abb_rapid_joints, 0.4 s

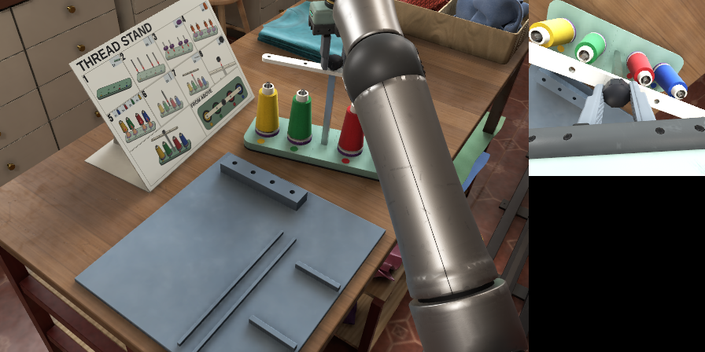R joints 33 54 -36 42 28 90 169, 517 -484 237, 0 0 -100, -71 -70 0, 31. Torso joints 480. Base. Camera 103 335 762, 42 -60 -68, -81 -59 1
MoveAbsJ [32.8,54.0,-36.1,42.2,28.3,89.9,169.3], vmax, fine, tool0;
g_MoveTo 30.6;
Set_torso [479.7];
Set_base [0.0,0.0,0.0];

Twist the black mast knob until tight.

MoveAbsJ [32.6,53.8,-36.0,42.6,28.2,89.7,168.9], vmax, fine, tool0;
g_MoveTo 41.6;
